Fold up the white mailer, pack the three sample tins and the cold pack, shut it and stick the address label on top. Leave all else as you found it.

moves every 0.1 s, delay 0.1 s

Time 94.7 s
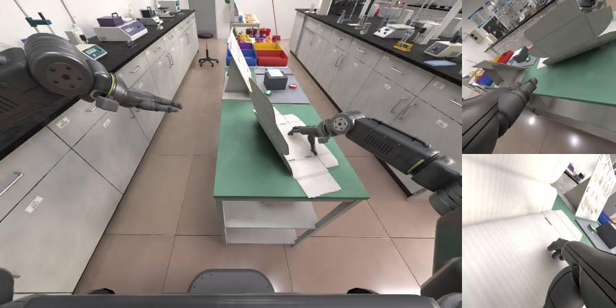C548 R574616365499600500448500586081t512469589i518610589m502605594r489611588l474604571e613567275 L451569331501600502441502419026t546413563i522380581m504370585r486381585l467397571e379542266 E500548

R504448493m501505497 L547525500504506497500
R509448487500501500500m501506497 L549527501504506497500
R515452481m501504498 L549529501504506497500
R521457475500502500500 L549529501504506496500r500501500e522507530
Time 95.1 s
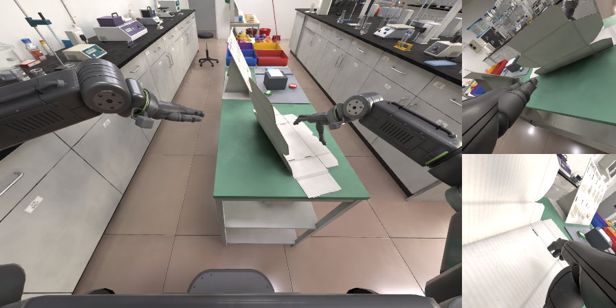C548 R576601362499600500449500586081t512469589i518610589m503610591r489611588l474604571e615563274 L464576332504600505437506423026t546413563i522380581m504370585r486381585l467397571e383543273 E500548

R526463469 L548531502503506497500r500498497
R529469464499502500500 L547532503503505497500
R531474462499502499500t501500500 L547533504503504498500
R532479461499502499500 L548534504503504498500
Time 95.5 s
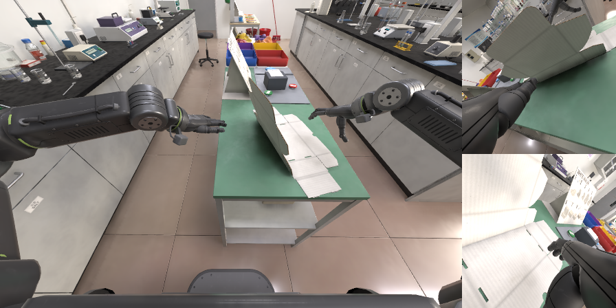C548 R584589352500600500451500587081t512469589i518610589m503611591r489611588l474604571e620558265 L480587333507599508432511427026t546413563i522380581m504370585r486381586l467397571e390546283 E500548

R534481461499502500500 L548533505502503498500
R534483460499502500500 L548533505e538517529
R535485460499503500500e510491458 L547533506501502499500
R534487459 L545534507
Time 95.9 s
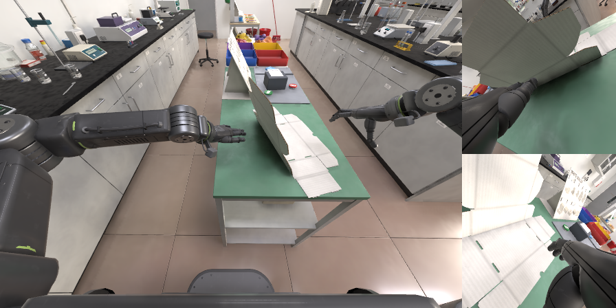C548 R597582338500600500453500588081t513469589i518610589m503611591r489611588l474605571e626554248 L498598336509599509430513430026t546413563i522380581m504370585r486381585l467397571e405551296 E500548

R534489459499502500500 L542534513
R534492458499502500500 L538535520500500500500
R534494458499503500500 L534535528
R534495459e500496459 L530533531499499501500
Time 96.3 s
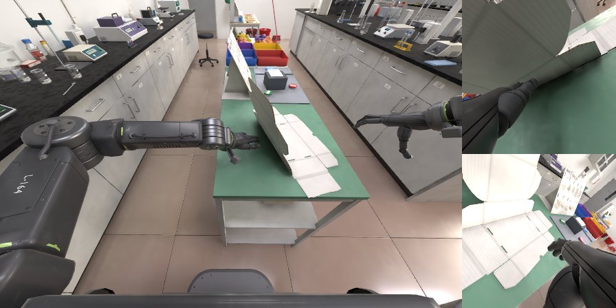C548 R607580326500600499455501589081t513469589i518610589m503611591r489611588l474605571e628552237 L511609340509599508429512431026t546413563i522380581m504370585r486381585l467397571e415557301 E500548

R529497464500502499500 L524528529
R523497472 L518521524500500501500
R514498483500501500500 L510512515
R506498491
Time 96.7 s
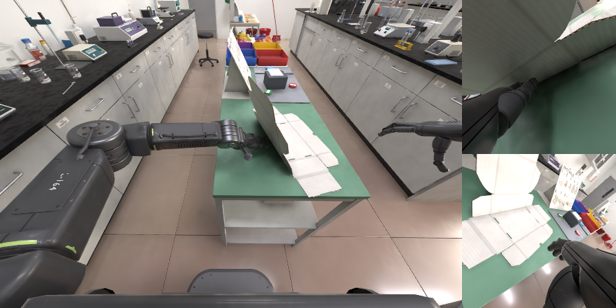C548 R617578315501600500457501590081t513469589i518610589m503611591r489611588l474605571e627549222 L519618350507599507429510431026t546413563i522380581m504370585r486381585l467397571e429562305 E500548

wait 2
L499500500
hold
L501500501
L504501502
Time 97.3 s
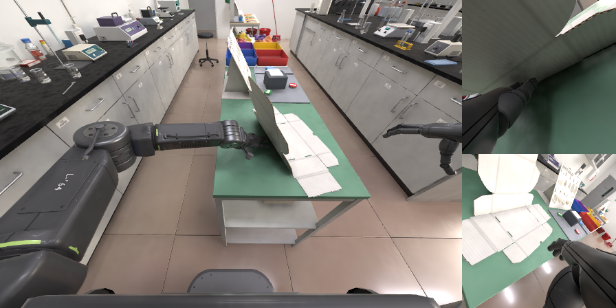C548 R618578314500600499458501591081t513469589i518610589m503611591r489611588l474605571e627549222 L519618351507599508429511430026t546413563i522380581m504370585r486381585l467397571e430563305 E500548

L508502504r500501500
L514503505r499498497
L518503505
L521502504
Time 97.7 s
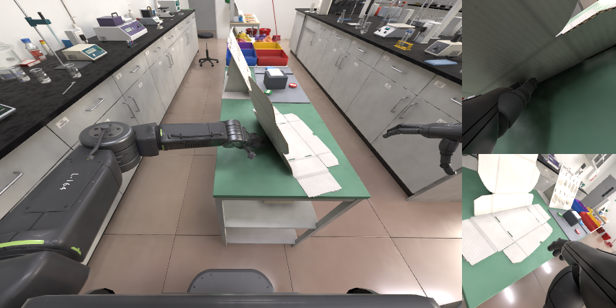C548 R618578314500600499458501591081t513469589i518610589m503611591r489611588l474605571e627549222 L522619352507599507429510430026t546413563i522380581m504370585r486382587l467397571e433563306 E500548

L522501503e525500502
Re501501502 L524500503r500497496
L524499502
L523499502
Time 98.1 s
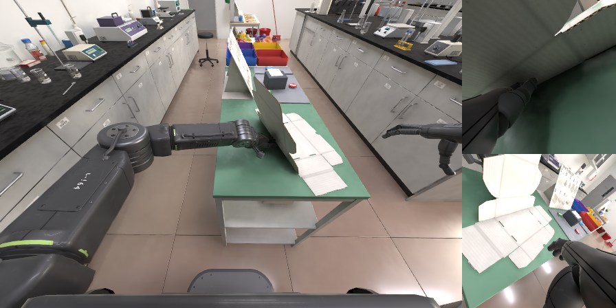C548 R618579314500600499458501591081t513469589i518610589m503611591r489611588l474605571e627550222 L530621354507599507429510430026t546413563i522380582m504370585r485381585l467397571e443565307 E500548

L523499501
L523499500
L523499499
L523499499
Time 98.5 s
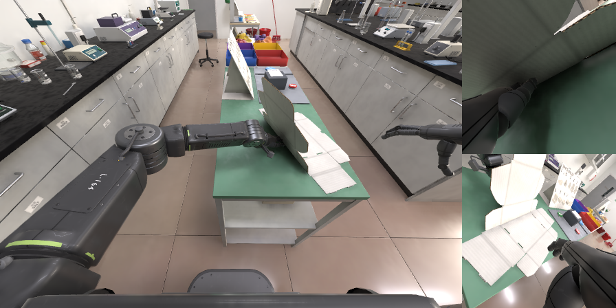C548 R617579314500600499458501591081t513469589i518610589m503611591r489611588l474605571e627550222 L537621355507599507429510430025t546413563i522380581m504371585r485381585l467397571e449565307 E500548

L523499498e525509496
L523499497m500499498
L523499496r500501500
L523498496r500498497
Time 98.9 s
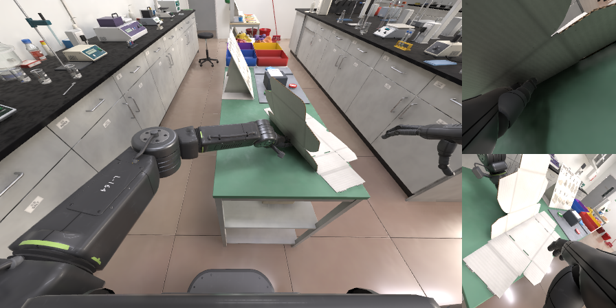C548 R617579314500600499458501591081t513469589i518610589m503611591r489611588l474605571e627550222 L545621355507599507429510430025t546413563i522380581m504371586r485381585l467397571e457567306 E500548

L521499495m500498498
L517500495m500499498
L512500496m500499499
Lm500499499
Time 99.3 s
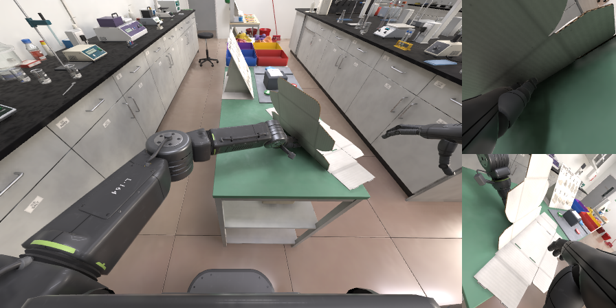C548 R617579314500600499458501591081t513469589i518610589m503611591r489611588l474605571e627550222 L553621353507599507429510430025t546413563i522380581m504371586r486381586l467397571e464568304 E500548

hold
Lm500499498
hold
hold
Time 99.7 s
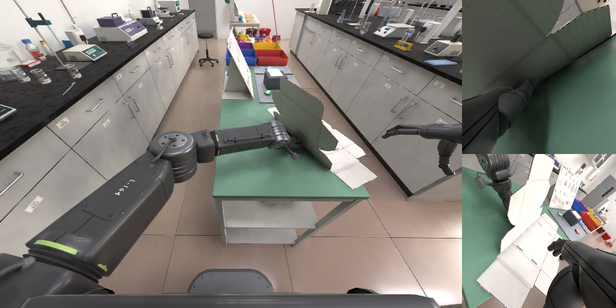C548 R617579314500600499458501591081t513469589i518610589m503611591r489611588l474605571e627550222 L554621353507599508429511430025t546413563i522380581m504371586r486381585l467397571e466568303 E500548

Lm500499498
Lm500499498
L498498498
hold
hold
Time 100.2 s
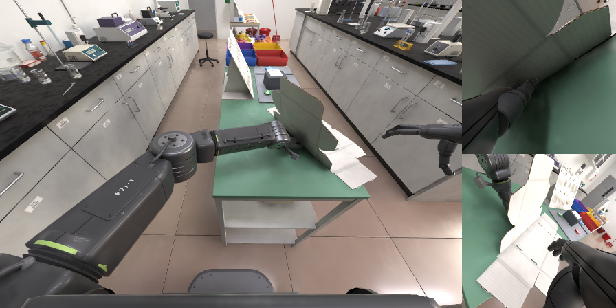C548 R617579314500600499458501591081t513469589i518610589m503611591r489611588l474605571e627550222 L554621353507599508429511430024t546413563i522380581m504373588r486381585l467397571e466568304 E500548

hold
L493496492e491504502
L487492483e479507504
L478486472
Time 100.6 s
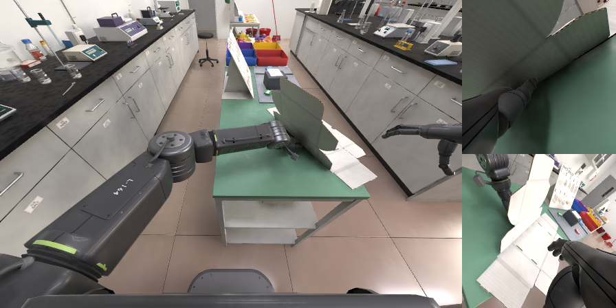C548 R617578314500600499458501591081t513469589i518610589m503611591r489611588l474605571e627550222 L553619351507599508429511430024t546413563i522380581m504373588r486381585l467397571e463569304 E500548

L471481464
L465477460
L461476460499500500500
L457474467
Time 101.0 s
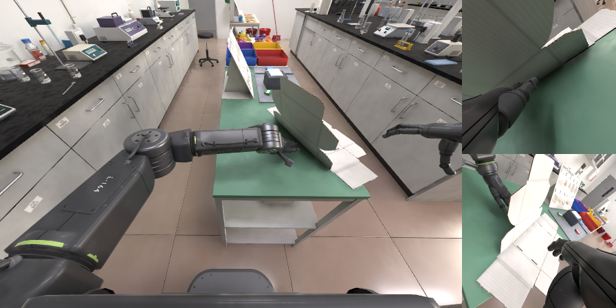C548 R617578314500600499458501591081t513469589i518610589m503611591r489611588l474605571e627550222 L544614341508599509429512430024t546413563i522380581m504373588r486381585l467397571e452568306 E500548

L453473475
L450472484r500501500
L448472491498500501500r500498497e453481495
L448471496498500502500
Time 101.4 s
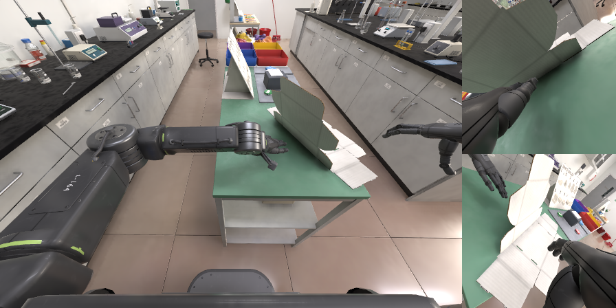C548 R617578314500600499458501591081t513469589i518610589m503611591r489611588l474605571e627550222 L527604333508599508429511430024t546413563i522380581m504373588r486382587l467397571e431564306 E500548

L448470498498500502500
L448471498498500502500
L447471498497500503500
L446471497497500503500e456478482
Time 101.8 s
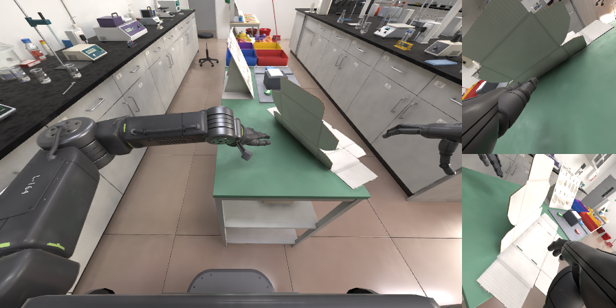C548 R618578314500600499458501591081t513469589i518610589m503611591r489611588l474605571e627550222 L510594332506600506429509430024t546413563i522380581m504373588r486381585l467397571e416557302 E500548

L446470497497500503500e457473478
L447469498497500503500
L448468499497500503500
L449467499497500502500
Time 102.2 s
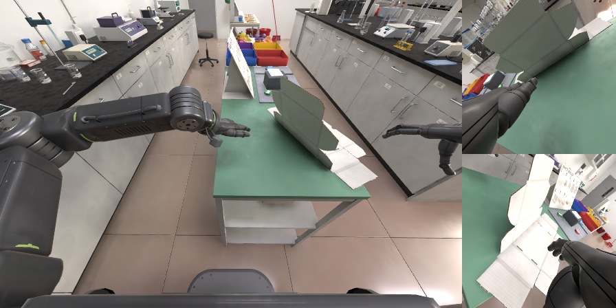C548 R618578314500600499458501591081t513469589i518610589m503611591r489611588l474605571e627550222 L495586332503600504429505430024t546413563i522380581m504373588r486381585l467397571e405551296 E500548

L450466499497499502500
L451465499497499502500
L453463498
L455461497
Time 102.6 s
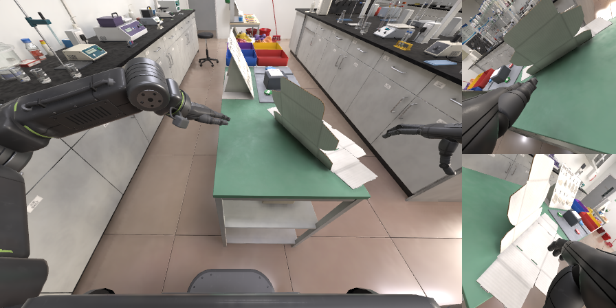C548 R618578314500600499458501591081t513469589i518610589m503611591r489611588l474605571e627550222 L479575332501600501430502429024t546413563i522380581m504373588r486381585l467397571e394547287 E500548

L457458495499499501500e480480474
Re500497501 L458456494499498501500e482473472
L460454494499496501500e484469471
L463452493499494500500e487467472
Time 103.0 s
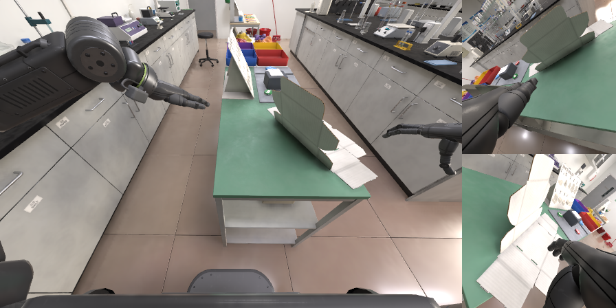C548 R618578314500600499458501591081t513469589i518610589m503611591r489611588l474605571e627549222 L463559330500600500431500428024t546413563i522380581m504373588r486381585l467397571e386538276 E500548

Re500499501 L466450492500492500500e491466472
L468449491500491500500e494465472
L471450490500491500500r500501500e497467473
L476456491500492500500r499498497e500471478
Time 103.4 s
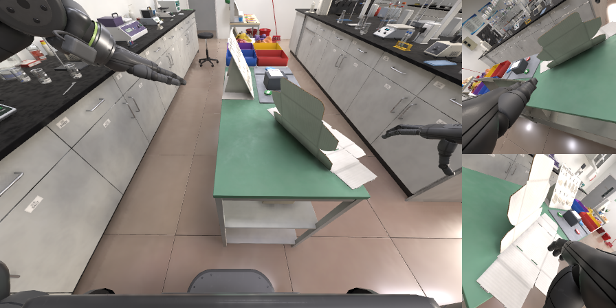C548 R618578314500600499458501591081t513469589i518610589m503611591r489611588l474605571e627549222 L453546328501600500437500422024t546413563i522380581m504373588r486381585l467397571e383531269 E500548

L482465492500493500500
L489478494e502485490
hold
Lr500497496
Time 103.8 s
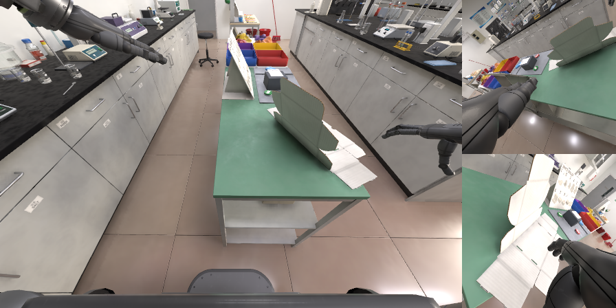C548 R618578314500600499458501591081t513469589i518610589m503611591r489611588l474605571e627550222 L448535326501600500443500418024t546413563i522380581m504373588r485381586l467397571e383523263 E500548

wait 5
L500500499
hold
Lm500498497
L499500499r500501500
Lr500498497
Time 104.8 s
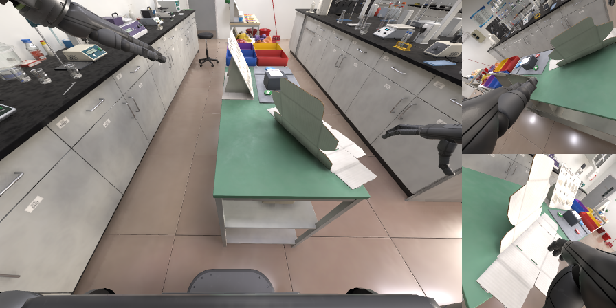C548 R618579314500600499458501591081t513469589i518610589m503611591r489611588l474605571e627549222 L448534326501600500443500418025t546413563i522380581m504373588r485381585l467397571e383522262 E500548

Lm500498497
hold
Lm500498497 B500496500
B499488500
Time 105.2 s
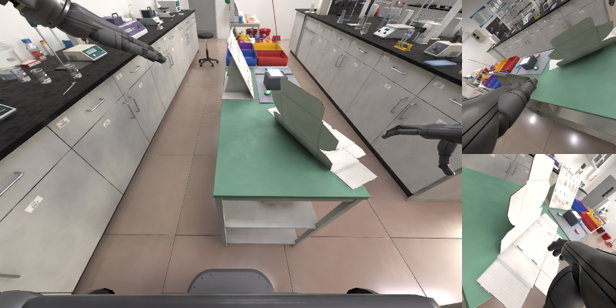C548 R618578314501600499458501591081t513469589i518610589m503611591r489611588l474605571e628549222 L448535326501600500443500418024t546413563i522380581m504373588r486381586l467397571e384522262 E500548

B499480499
R503501499500500500500 B499472498
R503501499 L504499499500500501500 B498463498
B497456498
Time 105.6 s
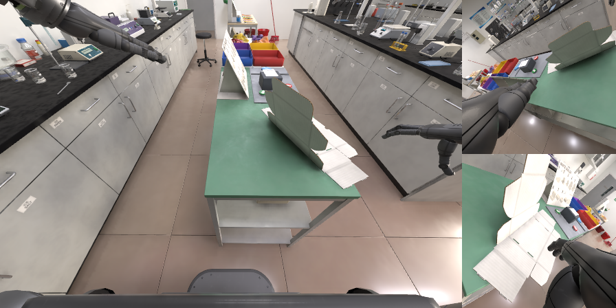C548 R618578314501600499458501591081t513469589i518610589m503611591r489611588l474605571e628549222 L448535326501600500443500418024t546413563i522380581m504373589r486381585l467397571e384522262 E500548

B497450498
B497445498
B497440498
L501499499 B497436497
